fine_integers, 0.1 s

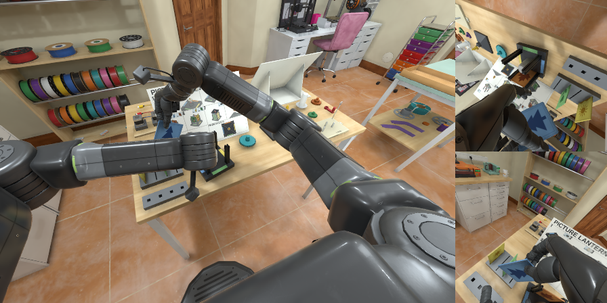R 528 -10 1129, -11 27 -96, 96 29 -3, 0, tips 15 41 124, 24 54 125, 6 54 125, -10 43 56, -22 42 50. L 464 -20 1075, 74 59 -33, -30 73 62, 96, tips 15 12 123, 24 -105 124, 6 -106 126, -10 -40 66, -21 -40 59. Base. Head -23 48. Camera 67 -31 1466, 61 -26 -75, -38 -92 0
52787,-1010,112851,-17180,-23069,-2216,0,1544,4091,12442,2403,5358,12531,638,5398,12483,-1011,4318,5561,-2196,4184,5045,46361,-1967,107523,378,20225,9172,9600,1517,1179,12309,2377,-10547,12441,634,-10593,12569,-970,-4001,6583,-2141,-3956,5897,0,0,0,-3933,8397

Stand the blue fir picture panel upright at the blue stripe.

52566,-1486,112919,-16478,-23908,-2222,0,1805,5833,11738,2165,4411,12147,556,4536,12024,-1044,4260,5584,-2118,4101,5113,44388,-2033,107538,-54,20682,8879,8065,1517,-321,12409,2376,-9447,12541,634,-9493,12469,-975,-4000,6594,-2118,-3953,5871,5,0,1,-3932,8395
